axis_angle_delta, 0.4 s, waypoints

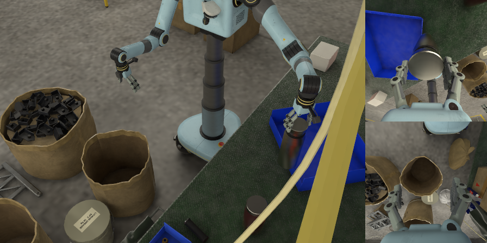R 499 -241 949, -10 0 -99, 0 100 0, 104. L 413 701 1149, 0 -1 -100, 77 -64 0, 78. Camera 1435 962 2251, -51 -45 -74, -62 79 -5

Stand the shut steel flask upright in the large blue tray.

right position: 0.0 -0.1 0.0
left position: -8.9 7.2 -0.4; rotation: 0.02 0.03 1.00 8.0; gripper: 6.9
